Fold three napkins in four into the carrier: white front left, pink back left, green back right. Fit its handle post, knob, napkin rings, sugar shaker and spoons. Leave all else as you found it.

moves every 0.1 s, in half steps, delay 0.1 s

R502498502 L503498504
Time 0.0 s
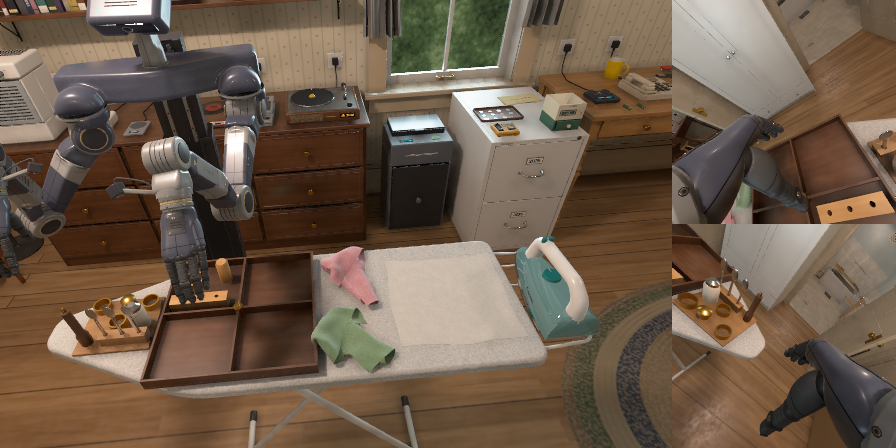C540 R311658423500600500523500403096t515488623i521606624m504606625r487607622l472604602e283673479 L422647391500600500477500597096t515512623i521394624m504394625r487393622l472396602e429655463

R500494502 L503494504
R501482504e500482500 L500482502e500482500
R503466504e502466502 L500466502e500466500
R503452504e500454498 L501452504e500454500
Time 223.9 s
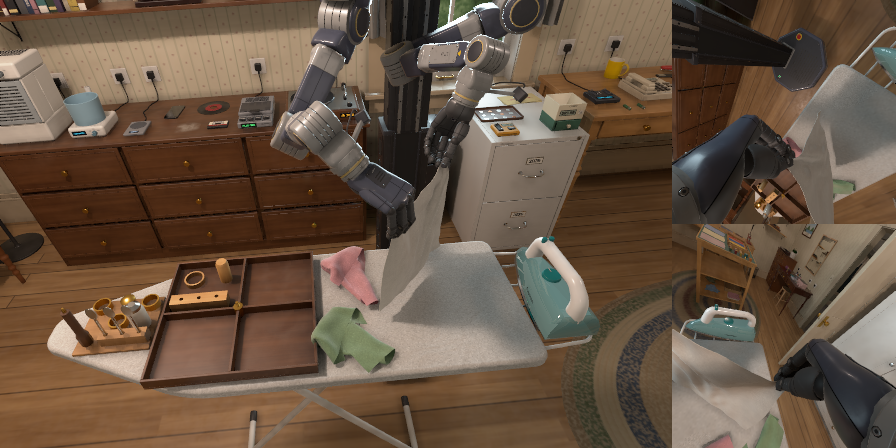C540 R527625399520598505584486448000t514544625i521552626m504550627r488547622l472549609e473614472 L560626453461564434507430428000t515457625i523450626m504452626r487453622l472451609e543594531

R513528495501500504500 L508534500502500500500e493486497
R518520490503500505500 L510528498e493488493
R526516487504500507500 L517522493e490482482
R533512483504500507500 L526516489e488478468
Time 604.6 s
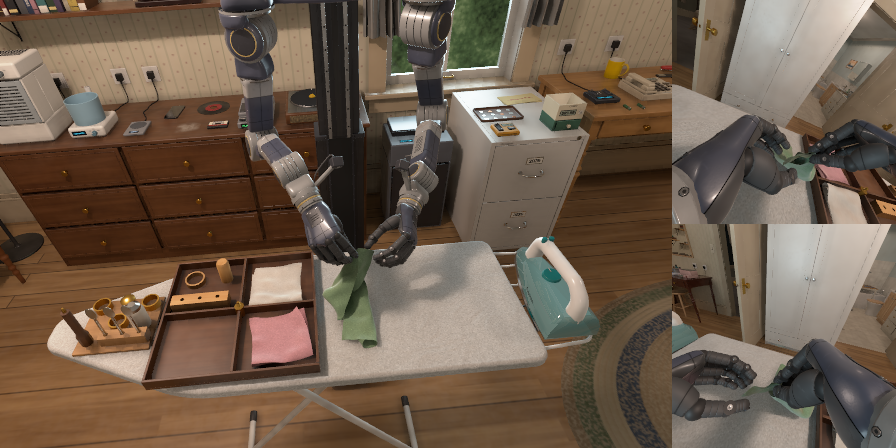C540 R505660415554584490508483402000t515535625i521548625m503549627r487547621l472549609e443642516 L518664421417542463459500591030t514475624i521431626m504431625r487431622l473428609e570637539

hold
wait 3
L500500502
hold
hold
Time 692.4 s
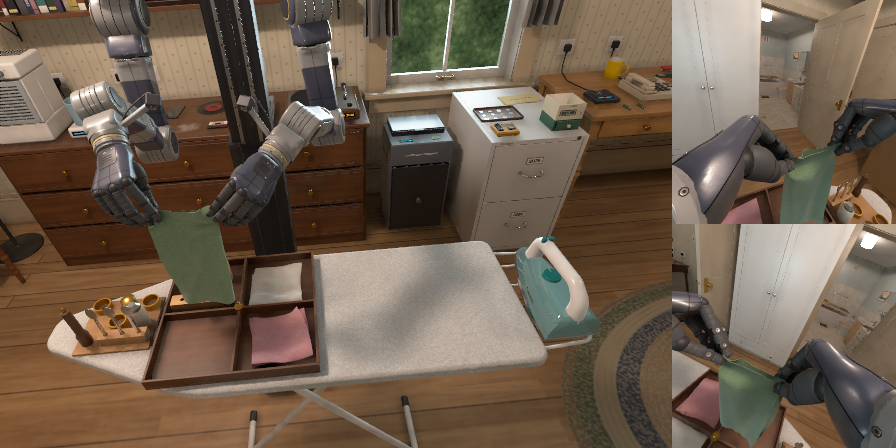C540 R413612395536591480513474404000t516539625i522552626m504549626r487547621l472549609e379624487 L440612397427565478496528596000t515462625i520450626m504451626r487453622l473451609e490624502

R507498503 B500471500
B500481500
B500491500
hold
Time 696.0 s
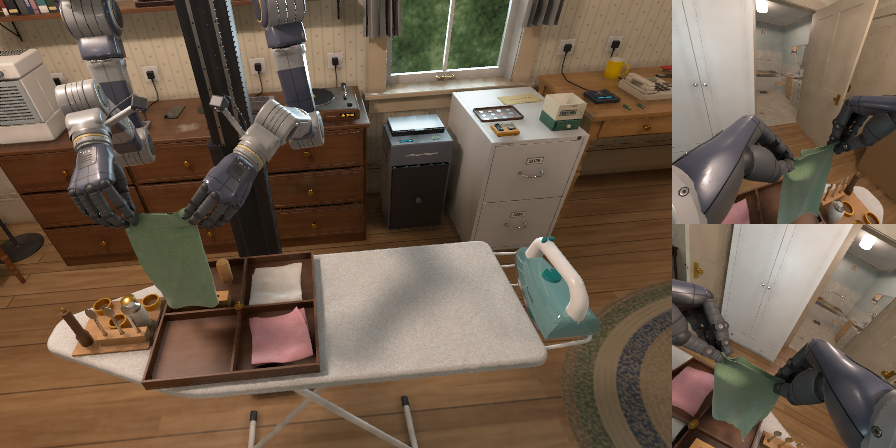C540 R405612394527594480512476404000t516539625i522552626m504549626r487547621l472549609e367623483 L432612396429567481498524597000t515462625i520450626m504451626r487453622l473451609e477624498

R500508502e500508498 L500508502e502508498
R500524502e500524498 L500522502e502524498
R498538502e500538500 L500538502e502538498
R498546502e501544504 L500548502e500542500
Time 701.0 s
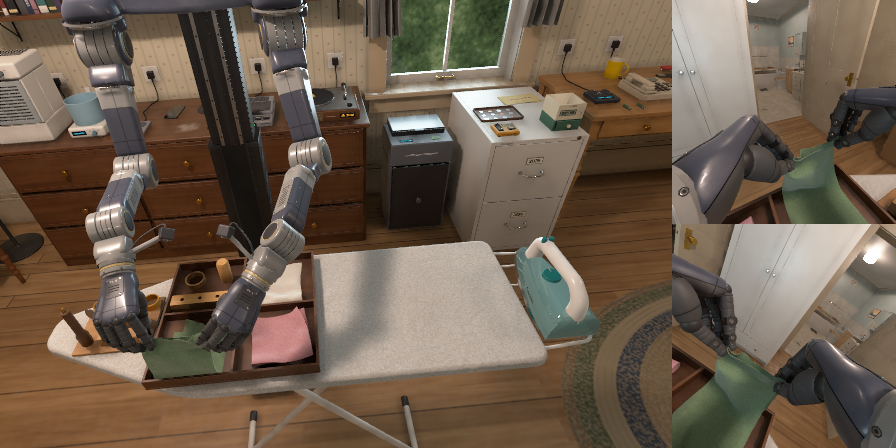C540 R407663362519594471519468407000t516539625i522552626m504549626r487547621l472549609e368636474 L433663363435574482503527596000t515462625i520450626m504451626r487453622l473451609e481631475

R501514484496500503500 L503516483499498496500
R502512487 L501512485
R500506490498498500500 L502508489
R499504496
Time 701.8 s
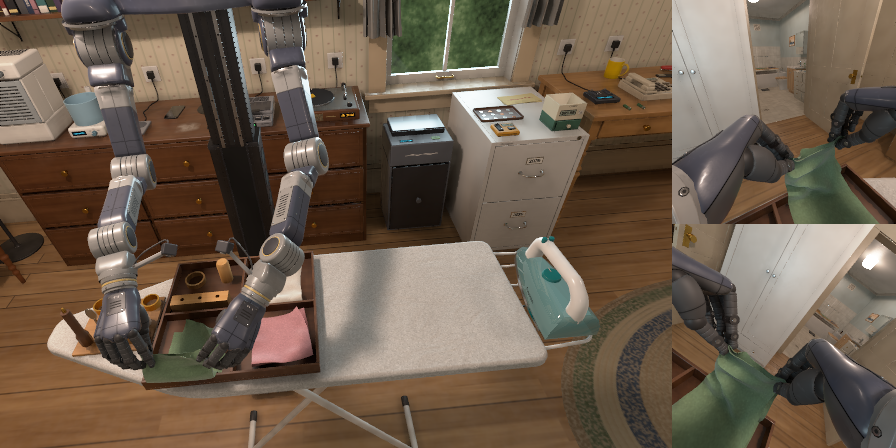C540 R407667357517593469520465408000t516539625i522552626m504549626r487547621l472549609e368635471 L434667358436575480503528596000t515462625i520450626m504451626r487453622l473451609e479628470

R499488516502500498500 L499488516
R497482525504502497500 L499482527500500502500
R496476531504502497500 L498478533
R498474533 L499476535500500502500
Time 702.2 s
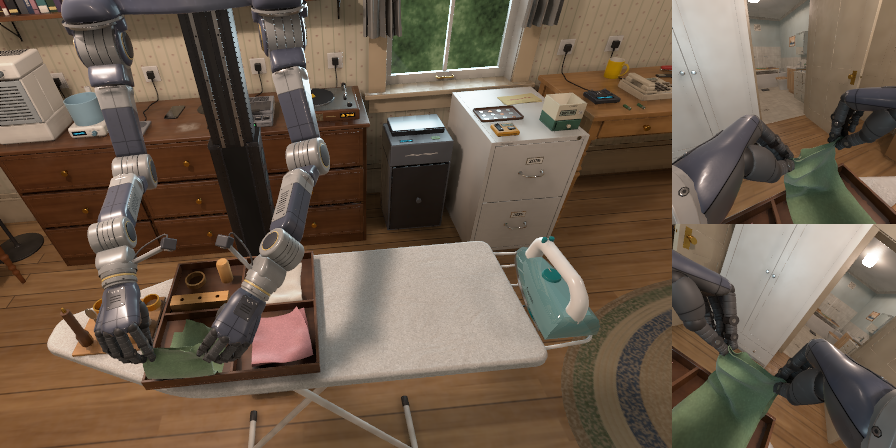C540 R407665360518594470519467408000t516539625i522552626m504549626r487547621l472549609e368636473 L434665361436574480502527596000t515462625i520450626m504451626r487453622l473451609e480630473

R496474533502500498500 L498472533500500502500
R496472531504500497500 L496472533500500502500
R498472529 L496472531500500502500
R498472529502500500500 L498470531502500502500
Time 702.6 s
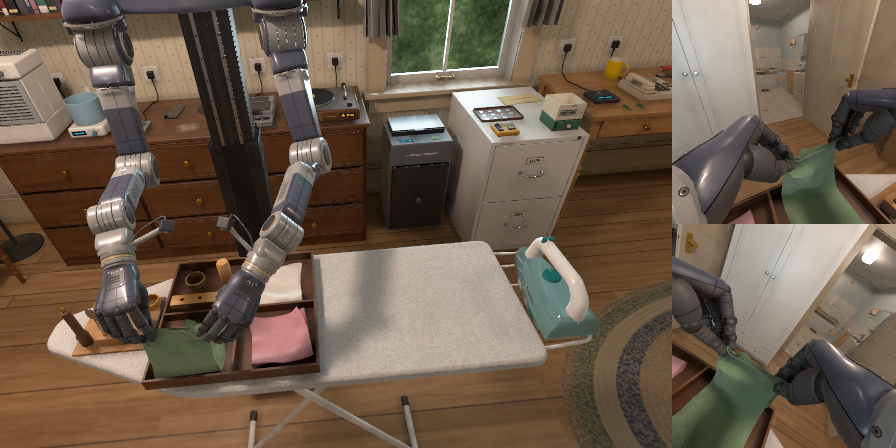C540 R406659367520594471518468407000t516539625i522552626m504549626r487547621l472549609e367638478 L433660368435573480501527596000t515462625i520450626m504451626r487453622l473451609e481634480

R498470529504500497500 L500468531502500502500
R498470529 L500470529500500502500
R498470529502502500500 L498470529500500502500
R498470531502502500500 L498470531500500502500
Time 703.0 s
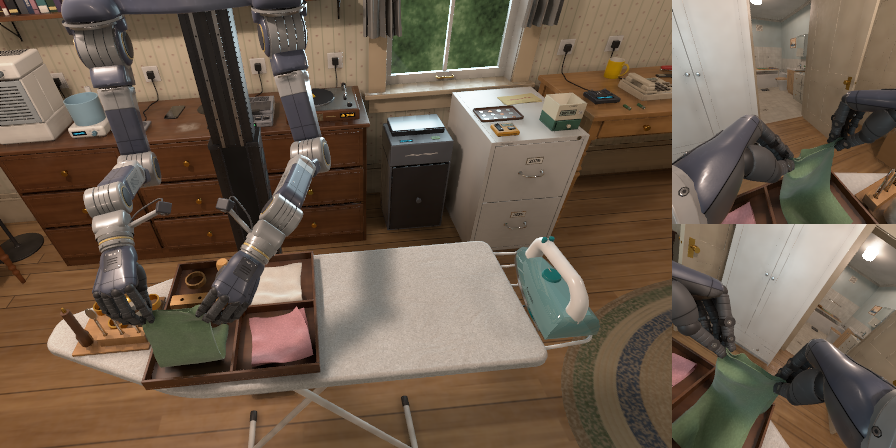C540 R406653373521594473517469407000t516539625i522552626m504549626r487547621l472549609e367639481 L433653374434573481501526596000t515462625i520450626m504451626r487453622l473451609e480636486

R498470531504500497500 L500470531501500504500
R498470529504500497500 L500470531
R500470529504500497500 L498470531
R500470529504500497500 L498472531500500502500
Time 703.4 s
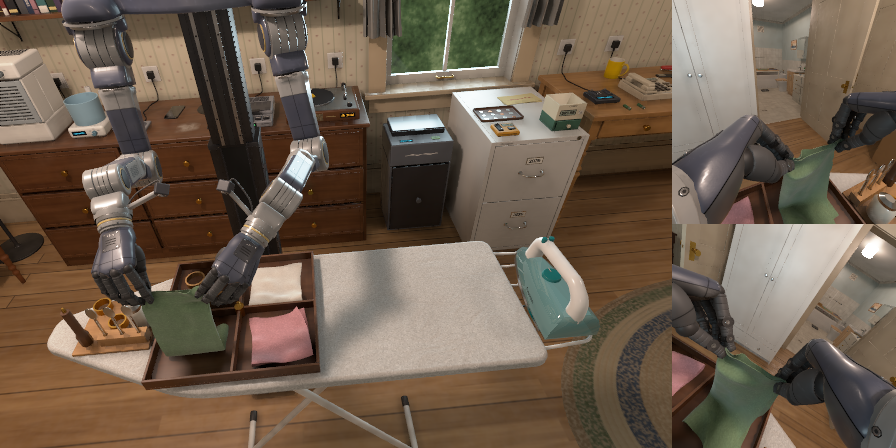C540 R405646379522594474516471406000t516539625i522552626m504549626r487547621l472549609e367639484 L432647381432571481500526597000t515462625i520450626m504451626r487453622l473451609e479638490

R498470529 L498472529501500504500
R498472531502502498500 L498472529
R498472533504502497500 L500472531500500502500
R498472531504500497500 L500474533503500504500
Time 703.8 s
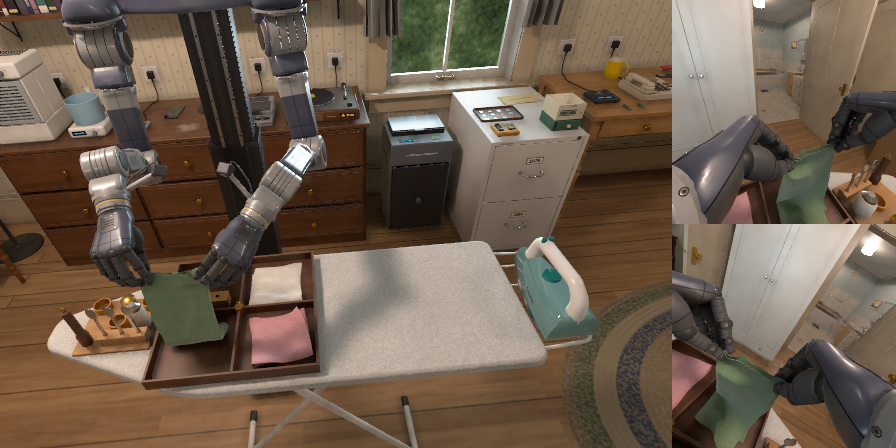C540 R405640385524594476515472405000t516539625i522552626m504549626r487547621l472549609e366640485 L432641387431570481499526597000t515462625i520450626m504451626r487453622l473451609e478639495

R498472531504500497500 L498474533
R498472531504502497500 L498472531500500502500
R498472529504502497500 L500472531501500504500
R499478525504500497500 L499478525
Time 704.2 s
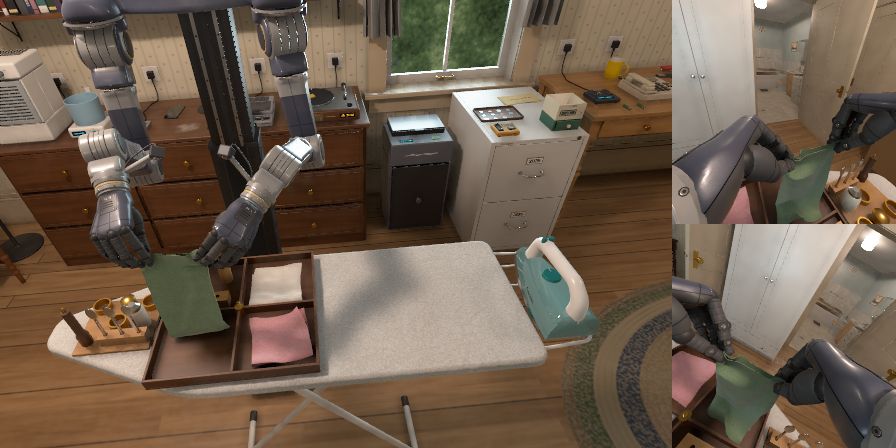C540 R405634392526594478513474404000t516539625i522552626m504549626r487547621l472549609e366640486 L432635394430569481498525597000t515462625i520450626m504451626r487453622l473451609e476640499

R499484516502500498500 L498484519
R498490509
R499496504502500500500 L501498504
hold
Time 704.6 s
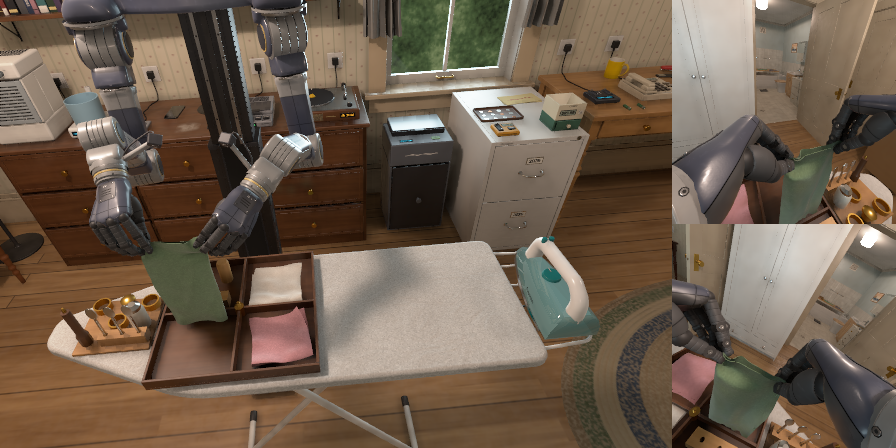C540 R405631395527594479513475404000t516539625i522552626m504549626r487547621l472549609e366640486 L432631397429568481498524597000t515462625i520450626m504451626r487453622l473451609e476641501

hold
hold
hold
hold
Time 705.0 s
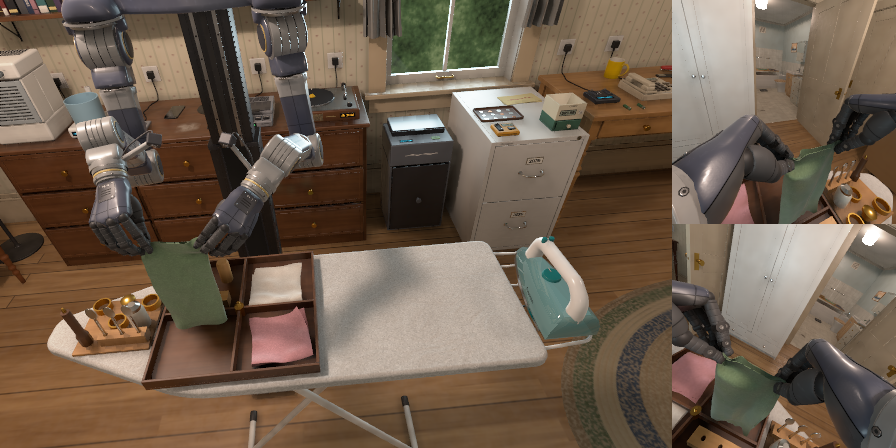C540 R405631395527594480513476404000t516539625i522552626m504549626r487547621l472549609e366640486 L432632397429568481498524597000t515462625i520450626m504451626r487453622l473451609e476641501

L498498502
L496498503
hold
hold
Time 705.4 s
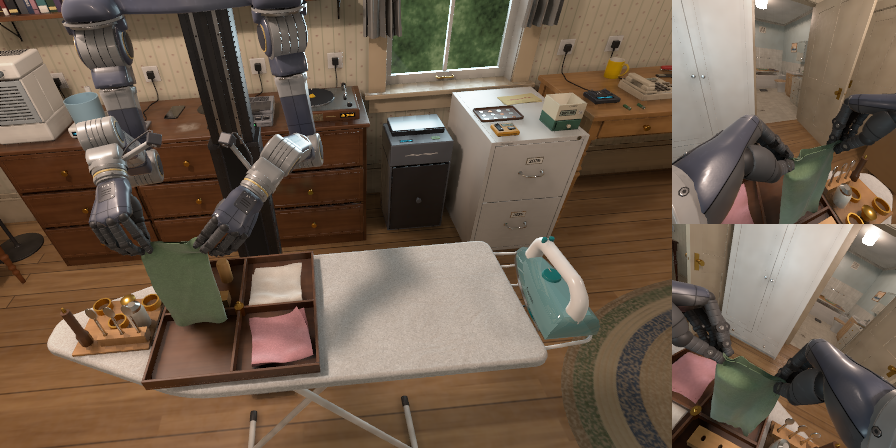C540 R405631395527594480513476404000t516539625i522552626m504549626r487547621l472549609e366640486 L431631397429568481498524597000t515462625i520450626m504451626r487453622l473451609e476641501

hold
hold
hold
hold
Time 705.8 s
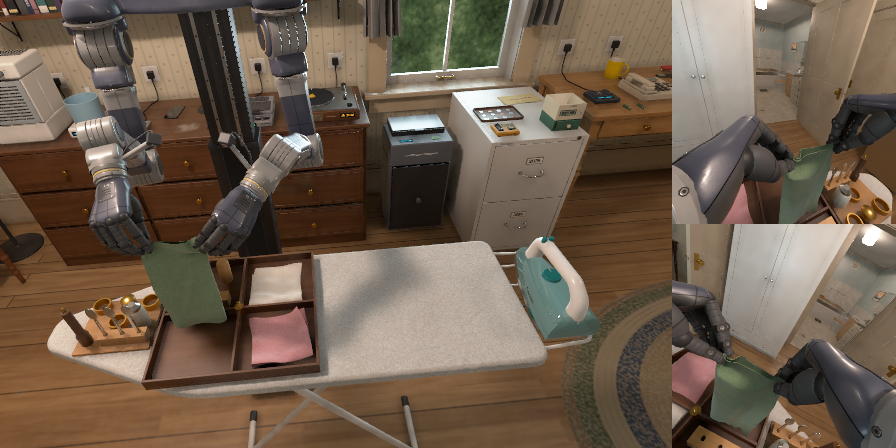C540 R405631395527594480513476404000t516539625i522552626m504549626r487547621l472549609e366640486 L431631398429568481498524597000t515462625i520450626m504451626r487453622l473451609e476641501

hold
hold
hold
hold
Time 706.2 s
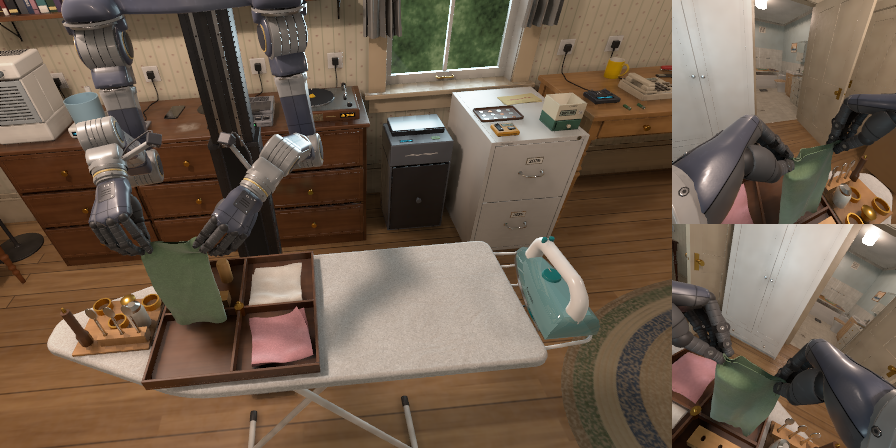C540 R405631395527594480513476404000t516539625i522552626m504549626r487547621l472549609e366640486 L431631398429568481498524597000t515462625i520450626m504451626r487453622l473451609e476641501

hold
hold
hold
hold
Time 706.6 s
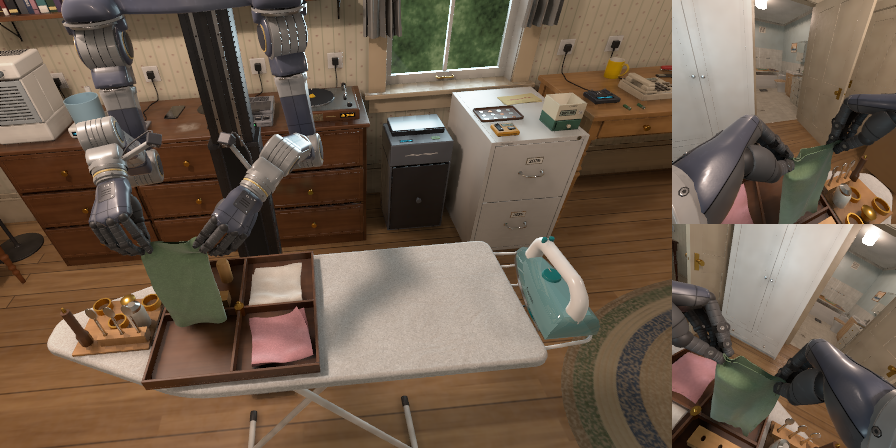C540 R405631395527594480513476404000t516539625i522552626m504549626r487547621l472549609e366640486 L431631398429568481498524597000t515462625i520450626m504451626r487453622l473451609e476641501

hold
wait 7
R498494502 L500492502
R498486502 L500486502
R498478502 L500478500
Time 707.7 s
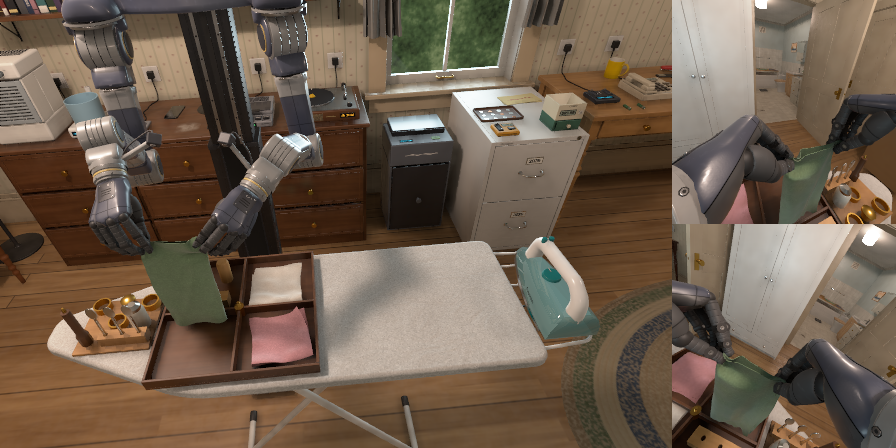C540 R405630395527594480513476404000t516539625i522552626m504549626r487547621l472549609e367640486 L431631398429568482498524597000t515462625i520450626m504451626r487453622l473451609e476641500

R500472502 L500472500e515496483
R500470500 L500470502500500502500
R500472500 L500472502
R500478502 L500476500
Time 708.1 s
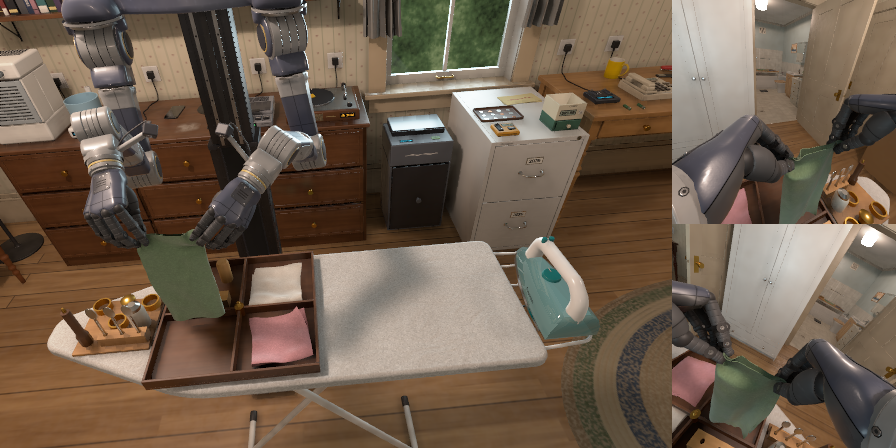C540 R405625395527594480513476404000t516539625i522552626m504549626r487547621l472549609e367639481 L431626397429568482498524597000t515462625i520450626m504451626r487453622l473451609e478640497

R500482502 L500482500
L500490502
R498496502 L498496502
hold
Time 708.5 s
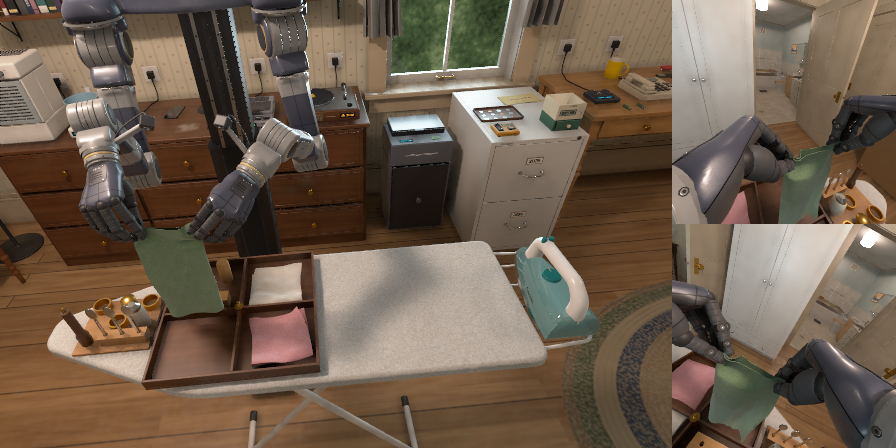C540 R405621395527594480513476404000t516539625i522552626m504549626r487547621l472549609e368638478 L431622397428567482498524597000t515462625i520450626m504451626r487453622l473451609e479639495

hold
hold
hold
hold
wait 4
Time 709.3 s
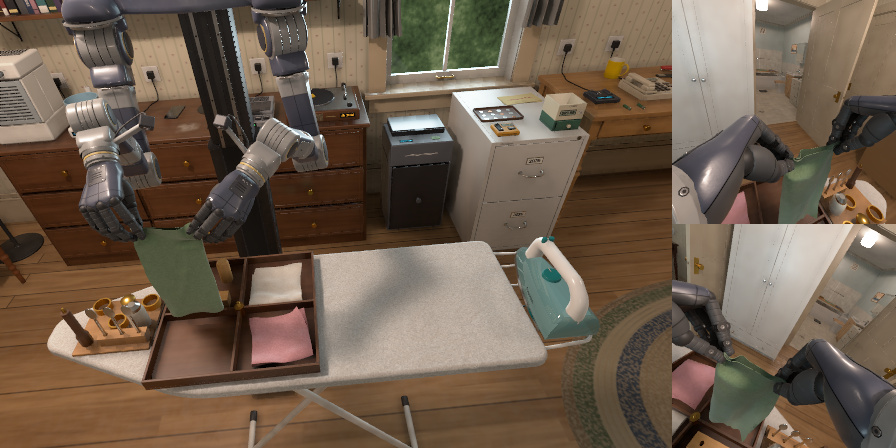C540 R405621395527594480513476404000t516539625i522552626m504549626r487547621l472549609e368638478 L431622397428567482498524597000t515462625i520450626m504451626r487453622l473451609e479639495

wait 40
R500502500 L502502500
R500506498 L502506498
R500510498 L502510498
R499514496 L502514498
R500516498 L502516498
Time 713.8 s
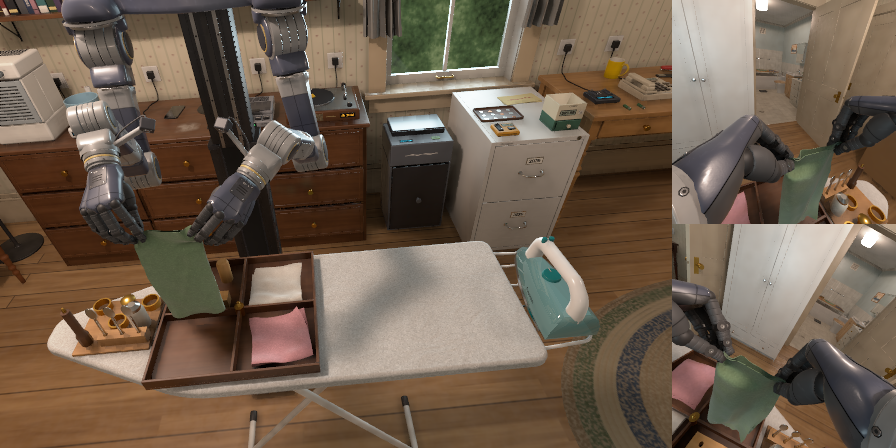C540 R405623394527594480513476404000t516539625i522552626m504549626r487547621l472549609e368638479 L431623396428567482498524597000t515462625i520450626m504451626r487453622l473451609e479639495

R500516502 L500516500
R501516504 L501516504
R499516504 L501516506
R499514506 L499514506
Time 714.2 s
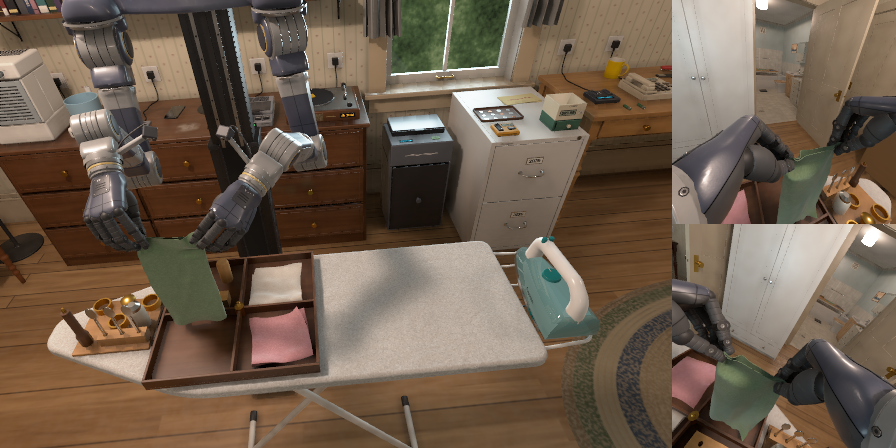C540 R405627394527594480513476404000t516539625i522552626m504549626r487547621l472549609e367639482 L432627396428567482498524597000t515462625i520450626m504451626r487453622l473451609e478640497

R500510510 L498510509
R499506516 L499506515
R498504521 L498502521
R498502519 L498502521
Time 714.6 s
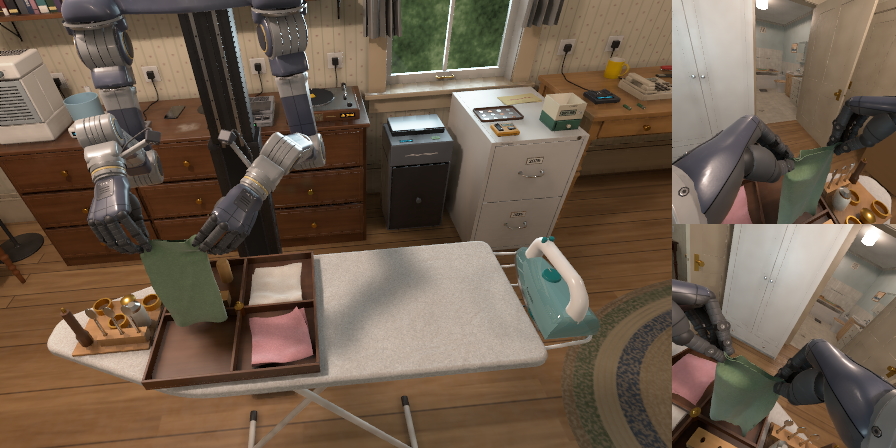C540 R405629396527594480513476404000t516539625i522552626m504549626r487547621l472549609e367640485 L432630397428567482498524597000t515462625i520450626m504451626r487453622l473451609e477641500

R499500515 L499500516
R500500510
hold
hold
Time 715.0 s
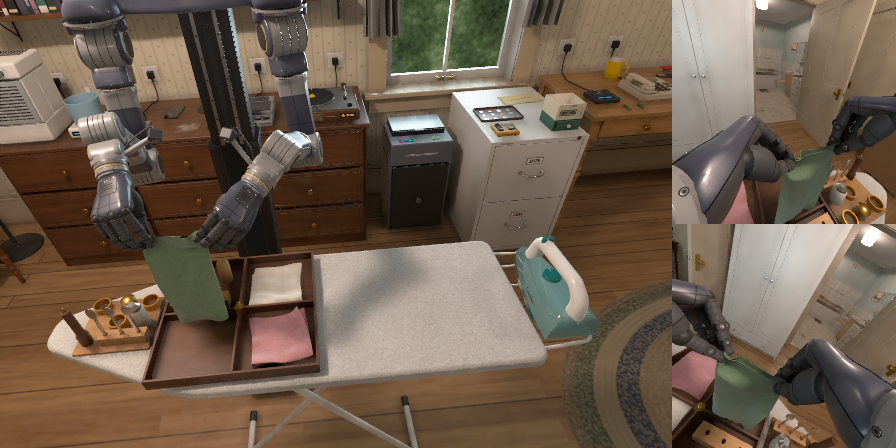C540 R404630399527594480512476404000t516539625i522552626m504549626r487547621l472549609e366640488 L431630400428567482498524597000t515462625i520450626m504451626r487453622l473451609e475641503

hold
R498498502
hold
hold
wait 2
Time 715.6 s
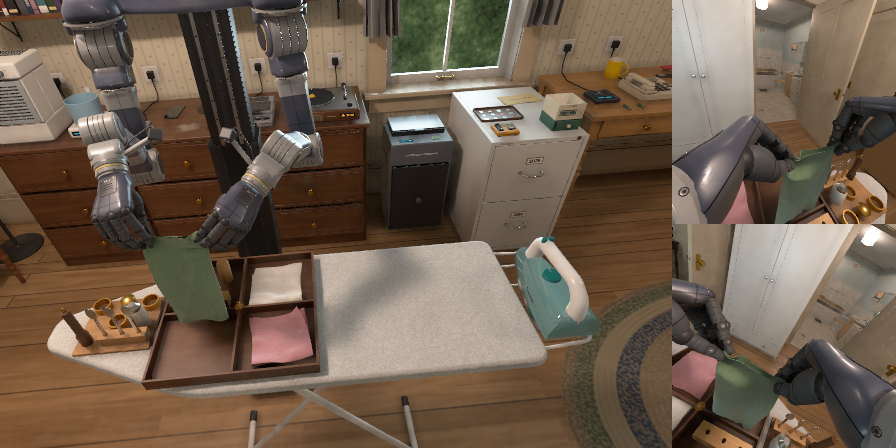C540 R404630399527594480513476404000t516539625i522552626m504549626r487547621l472549609e366640488 L431630400428567482498524597000t515462625i520450626m504451626r487453622l473451609e476641503

R500504500 L500506500
R499512496 L500512498
R498518492 L499516494
R500518488498500500500 L500520490500500498500
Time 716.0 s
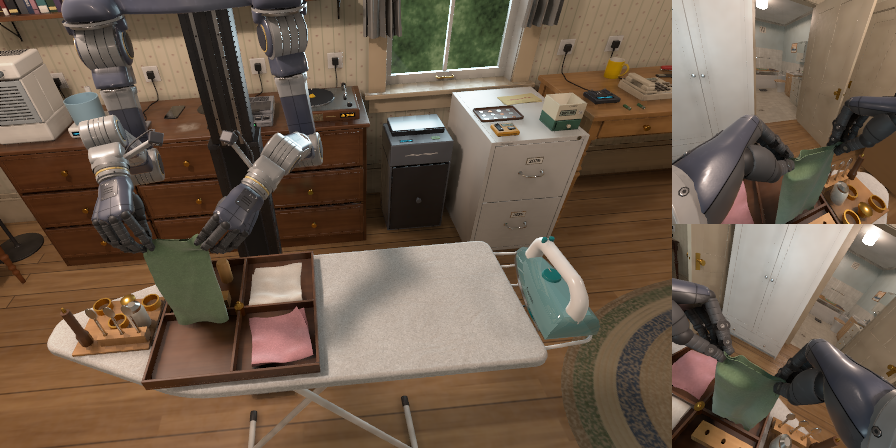C540 R404632398527594480513476404000t516539625i522552626m504549626r487547621l472549609e366641488 L431632399428567482498524597000t515462625i520450626m504451626r487453622l473451609e475641503

R501520484 L501520484
R502518481498500500500 L502520479498500498500
R500518482 L502520481
R500520482498500500500 L501520484500500498500
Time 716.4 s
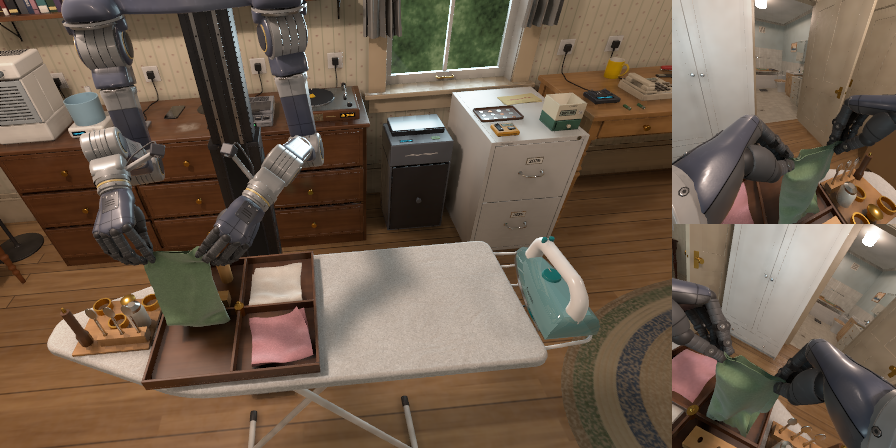C540 R405636393527594479513475404000t516539625i522552626m504549626r487547621l472549609e366641489 L432637395429568481498525597000t515462625i520450626m504451626r487453622l473451609e476641501

R500520482496500503500 L501518484
R500520482 L501518484500500498500
R501520484498498500500 L501520484
R501518484496498501500 L500520482498500498500
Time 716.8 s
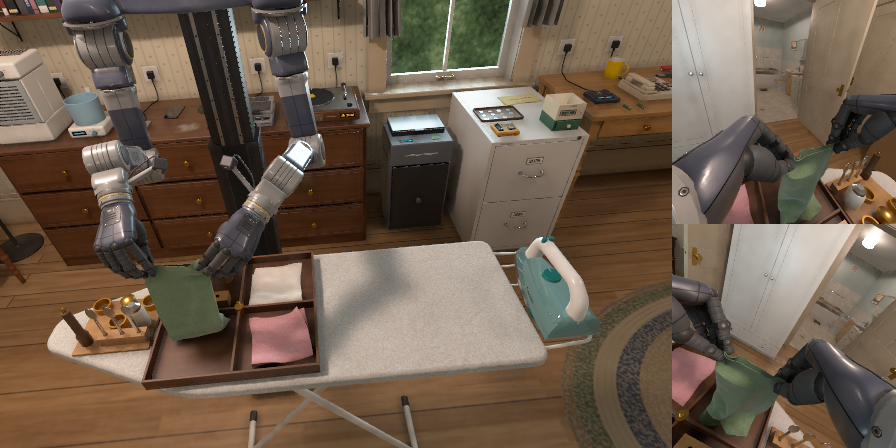C540 R405641389525594478514474404000t516539625i522552626m504549626r487547621l472549609e366640488 L432641391430569482499525597000t515462625i520450626m504451626r487453622l473451609e477640499

R500518482496500503500 L500518482497500496500
R500520482 L500518482
R500520482498500502500 L500520482500500498500
R498518482496498503500 L500518482500500498500
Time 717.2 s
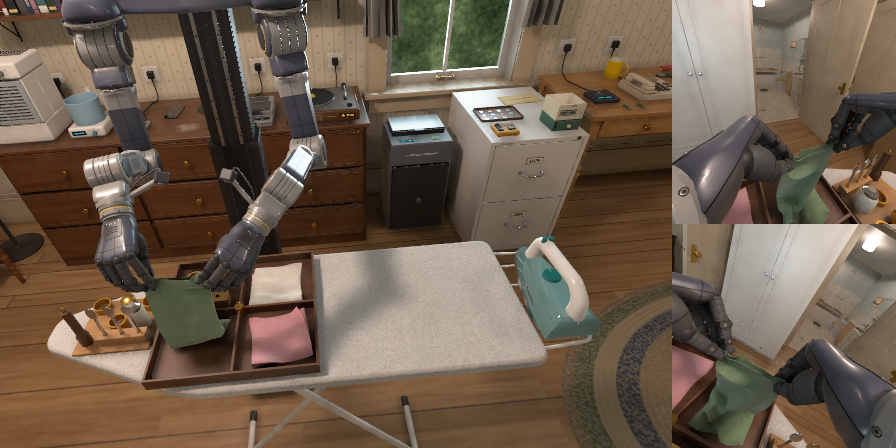C540 R405646384524594477514473405000t516539625i522552626m504549626r487547621l472549609e366640487 L432646386431570481499525597000t515462625i520450626m504451626r487453622l473451609e478640496

R500518482 L500518482
R501518484496500501500 L500518482500500498500
R501518484496500503500 L500518482499500496500
R500518482 L500520482
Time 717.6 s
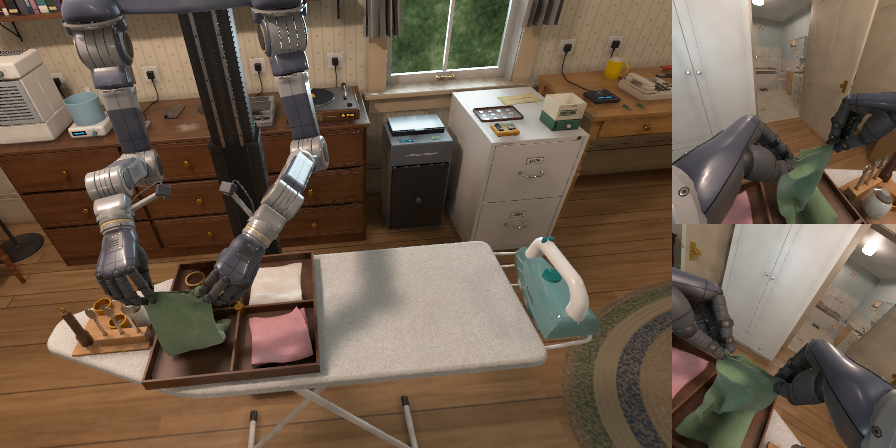C540 R405650380523594475516471406000t516539625i522552626m504549626r487547621l472549609e366640486 L432650382432571481500525597000t515462625i520450626m504451626r487453622l473451609e479639492

R500518482 L502518481498500498500
R500518482496500503500 L503518483498500498500
R500518482 L500516482
R500518482496498503500 L500516482500500498500
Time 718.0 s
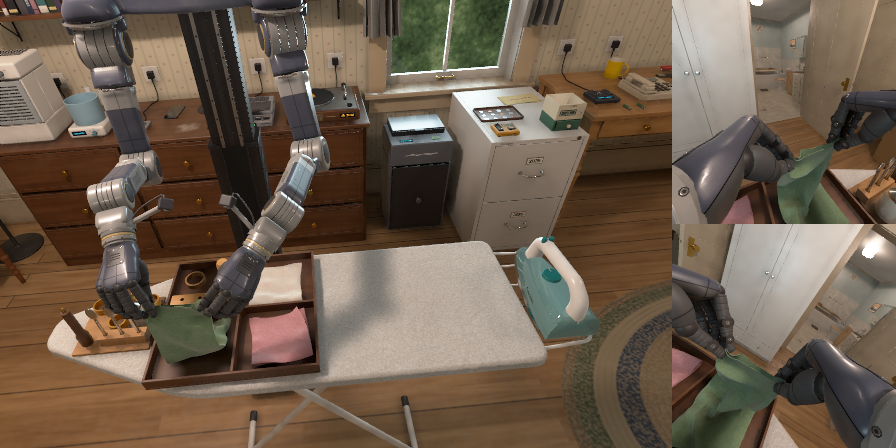C540 R406655375521594473517470406000t516539625i522552626m504549626r487547621l472549609e367639484 L433655377433572481501526596000t515462625i520450626m504451626r487453622l473451609e480637489

R500518482 L500518482499500496500
R502518481 L500518482
R500518482496500501500 L500518482500500498500
R500516482496498503500 L502516481497500496500
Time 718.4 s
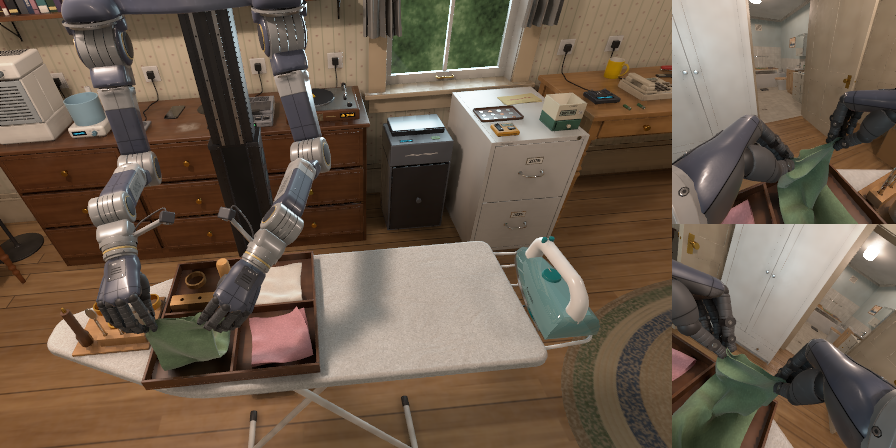C540 R406659370521594472518469407000t516539625i522552626m504549626r487547621l472549609e367639481 L433659372434573481501527596000t515462625i520450626m504451626r487453622l473451609e481636484

R500516482496498503500 L502516481
R502516481496500503500 L502516481500500498500
R502516481 L500518482500500498500
R500516480498500502500 L502516479
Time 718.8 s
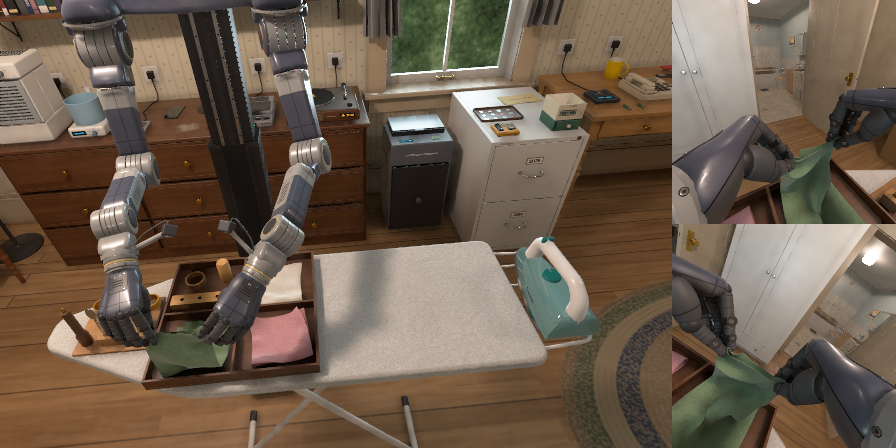C540 R407663365519594471519467407000t516539625i522552626m504549626r487547621l472549609e367638478 L433663367435574481502527596000t515462625i520450626m504451626r487453622l473451609e481634480

R500516480 L502514479500500498500
R500512480496500501500 L502512477499500496500
R501510484 L502508481
R500506488 L502504489
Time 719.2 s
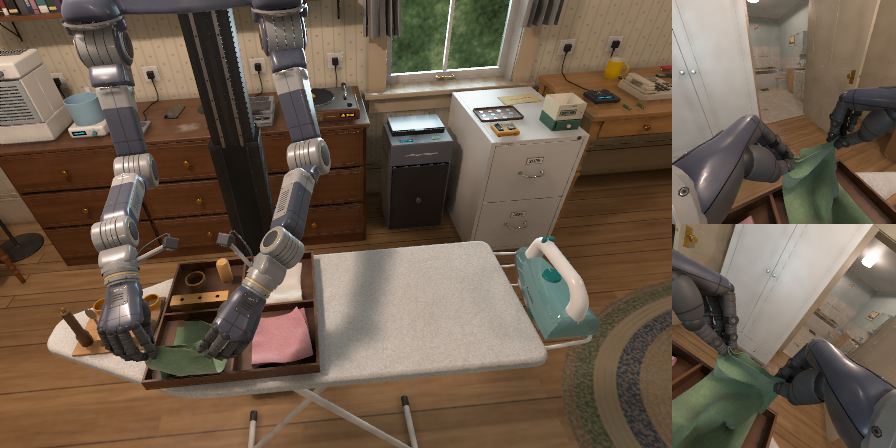C540 R407667360518593469520466408000t516539625i522552626m504549626r487547621l472549609e368636474 L434667362436575480503528596000t515462625i520450626m504451626r487453622l473451609e480631474

L501502496
L500500502
hold
hold
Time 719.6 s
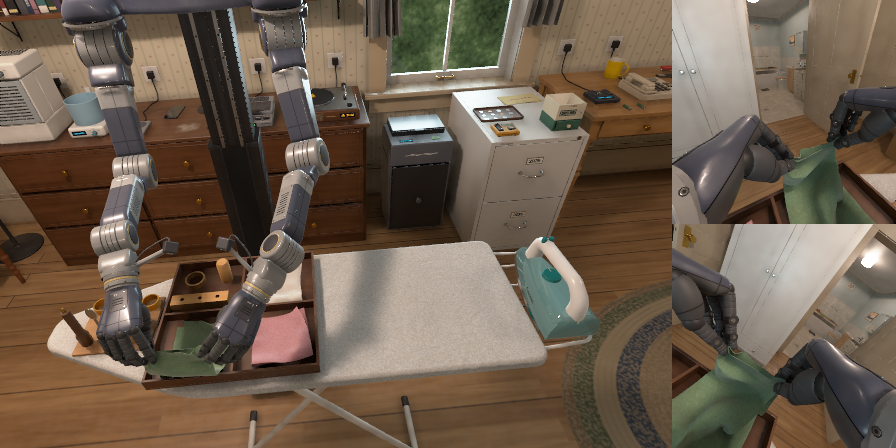C540 R407667359518593469519466408000t516539625i522552626m504549626r487547621l472549609e368636473 L434668361437575480503528596000t515462625i520450626m504451626r487453622l473451609e480630472

R499498506500498502500 L499498506
R500496512498498502500 L500496512500500498500
R500496518 L500496518501500496500
R499496525498500502500 L498494523e511504512
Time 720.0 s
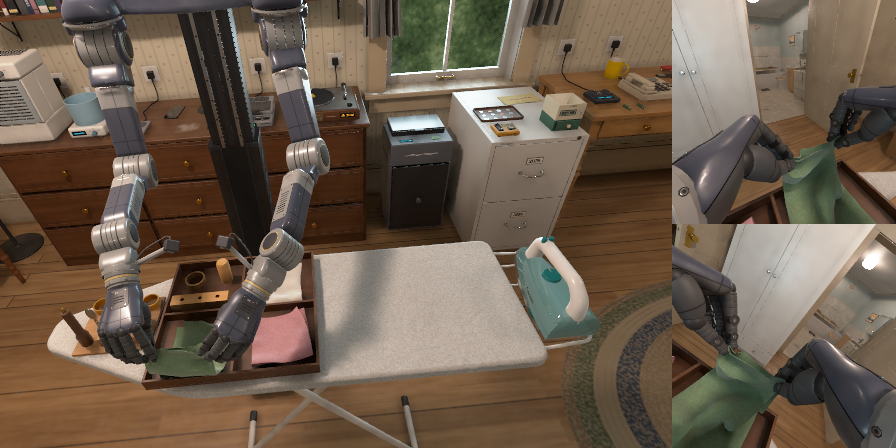C540 R407667360517593468521465408000t516539625i522552626m504549626r487547621l472549609e368636474 L434667362437575480503528596000t515462625i520450626m504451626r487453622l473451609e480631473

R497496527 L499494525499502496500e511506512
R499498525498498502500 L499496525501502496500
R498500523 L498500523501500496500
R498500523498500502500 L498502523501500496500
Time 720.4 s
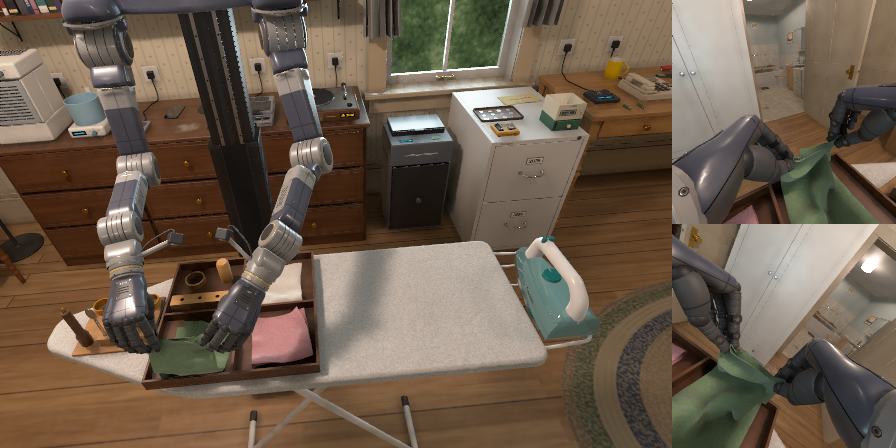C540 R407667365516593468522465409000t516539625i522552626m504549626r487547621l472549609e367638479 L433667367439577481504527596000t515462625i520450626m504451626r487453622l473451609e482632477

R498502523498500502500 L498502523501502496500
R498504523 L499504525
R498506523498498502500 L499504525501500496500
R500508520 L497506525501500496500
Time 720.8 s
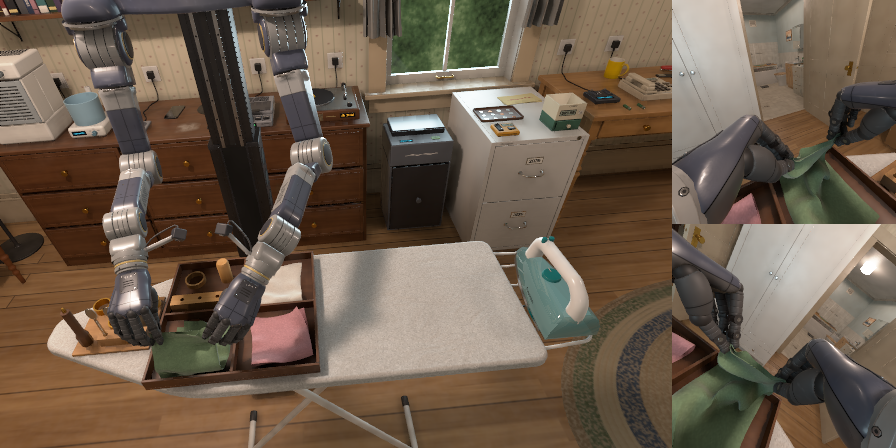C540 R407668370515593467522464409000t516539625i522552626m504549626r487547621l472549609e367639483 L433668372441579482505526596000t515462625i520450626m504451626r487453622l473451609e481635482

R498508521498500502500 L498506523501502496500
R498508521498500502500 L498508521501502496500
R500508520 L500508520
R500510520498498502500 L500510522502500498500
